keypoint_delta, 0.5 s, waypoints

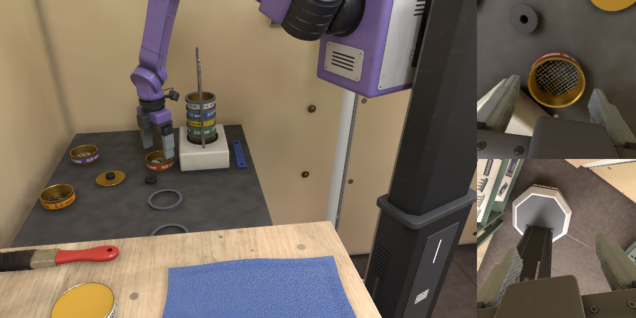R 312 213 1107, 0 100 0, 66 0 75, 94. L -232 500 949, 0 100 0, -74 0 67, 88. Base. Camera 1339, 0 49 87, 100 1 0

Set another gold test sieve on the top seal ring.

R500500500 L500534502500500499499500498 B500500500
